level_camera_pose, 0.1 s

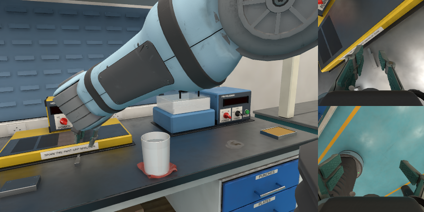R 833 178 411, 0 100 0, 93 0 -37, 120. L -269 257 681, -37 81 45, 88 46 -10, 35. Camera 339, -1 21 98, 100 4 0
R708545353500600500593500463120 L433564420463581545588546490035

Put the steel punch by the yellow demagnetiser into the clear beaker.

L430565420463582544592540504034
